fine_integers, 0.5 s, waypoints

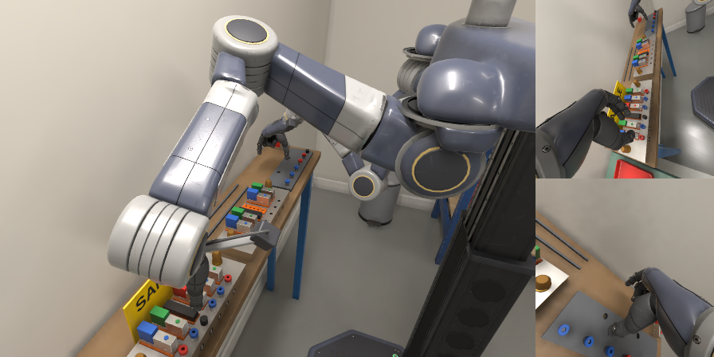R 488 -267 77, 0 -10 -100, 100 1 0, 58, tips 15 -3 125, 15 96 126, 6 43 74, -10 40 66, -21 39 60. L 368 395 180, 0 0 -100, -57 82 0, 27, tips 15 -26 124, 24 -67 125, 6 -67 125, -10 -40 66, -21 -39 59. Base. Camera 156 661 581, 30 -80 -52, -93 -36 2
48782,-26697,7683,21615,21821,-1017,5796,1494,-329,12462,1540,9605,12559,608,4329,7441,-969,4013,6596,-2138,3883,5957,36828,39524,17961,9448,-29933,41,2658,1478,-2584,12448,2357,-6734,12503,611,-6749,12502,-993,-3992,6574,-2131,-3878,5943,0,0,0

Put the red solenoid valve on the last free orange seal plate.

52337,-45782,7434,22084,22227,-146,5780,1500,-326,12465,1539,9545,12562,610,4330,7453,-973,4007,6604,-2109,3863,5876,36847,39465,17970,9447,-29932,24,2707,1469,-2591,12450,2355,-6738,12502,613,-6753,12498,-994,-3973,6486,-2084,-3885,5927,6,-9,-2
